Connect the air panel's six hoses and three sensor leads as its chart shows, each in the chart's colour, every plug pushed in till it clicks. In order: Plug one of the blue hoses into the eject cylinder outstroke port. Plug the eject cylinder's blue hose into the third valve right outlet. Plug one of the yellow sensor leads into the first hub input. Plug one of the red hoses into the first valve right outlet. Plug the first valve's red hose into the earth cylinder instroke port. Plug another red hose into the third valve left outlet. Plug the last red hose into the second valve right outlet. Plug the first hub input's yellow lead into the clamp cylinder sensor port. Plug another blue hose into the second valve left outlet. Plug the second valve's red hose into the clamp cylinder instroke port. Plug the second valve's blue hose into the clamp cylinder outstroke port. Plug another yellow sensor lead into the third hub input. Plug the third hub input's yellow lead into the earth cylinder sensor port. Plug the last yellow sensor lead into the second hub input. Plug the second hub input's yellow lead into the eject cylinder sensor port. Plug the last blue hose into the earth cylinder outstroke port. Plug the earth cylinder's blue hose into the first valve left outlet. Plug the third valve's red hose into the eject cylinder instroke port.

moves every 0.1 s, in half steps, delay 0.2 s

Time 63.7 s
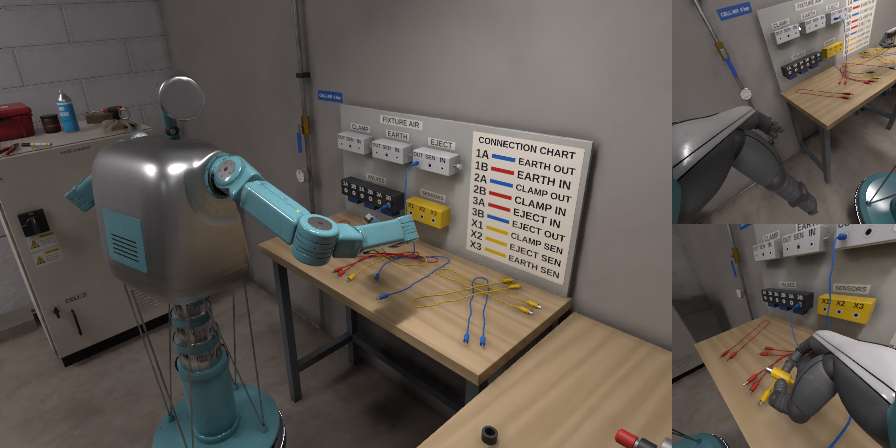C525 R511668563436570533547502588003t518533606i518559608m506545562e477621480 L344646670521591464413500450096t515512623i521394624m504394625e270637630

R503486523503538503500
R503486521504538505500e468514481
R503488521504538505500e469516485
R503486523503538503500e475510487
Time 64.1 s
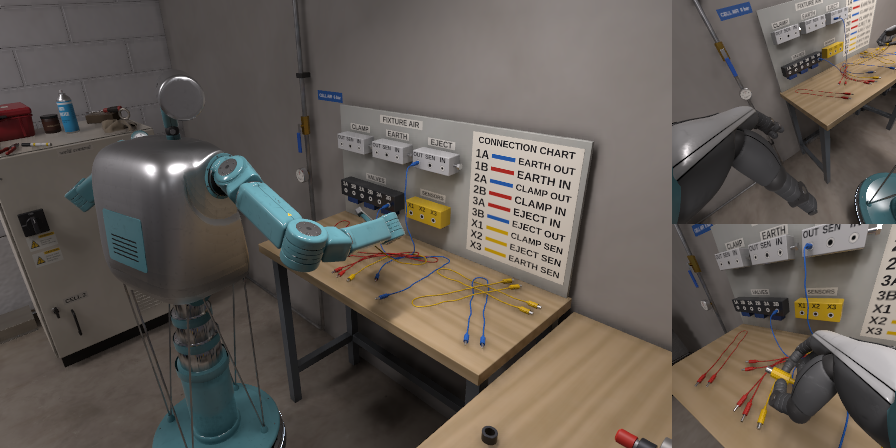C525 R512665568446567550569502572003t518533606i518559608m506545562e471622476 L344646670521591464413500450096t515512623i521394624m504394625e270637630

R503486523503538503500e479502487
R501486523503538503500e484498489
R501486523503538503500e488500492
R500486524506538504500e484520498
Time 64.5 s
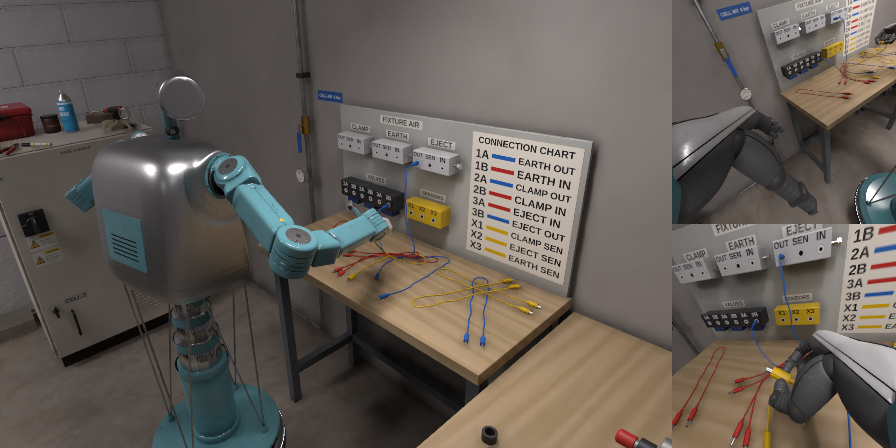C525 R513662574460565565586503550003t518533606i518559608m506545562e467623473 L344646670521591464413500450096t515512623i521394624m504394625e270637630

R501486523506538504500e476548506
R501486523505538502500e472568516
R503486523504538500500
R504486524504540500500
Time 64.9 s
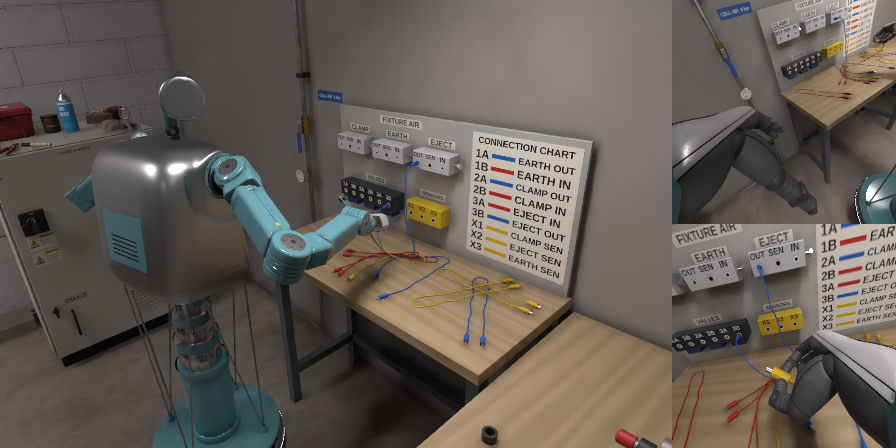C525 R514659579477562575597504526003t518533606i518559608m506545562e462631474 L344646670521591464413500450096t515512623i521394624m504394625e270637630

R502486525504540500500
R502486525504538500500
R502486525504538500500
R502486525504538500500
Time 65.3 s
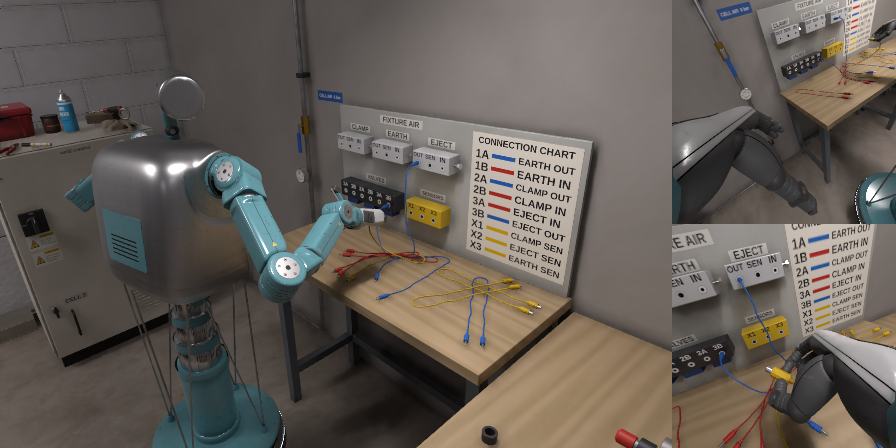C525 R515656584499559581600504498003t518533606i518559608m506545562e458648484 L344646670521591464413500450096t515512623i521394624m504394625e270637630

R501486528506538499500e503554573
R501486528505538498500
R501486528504538498500
R501486528504538498500
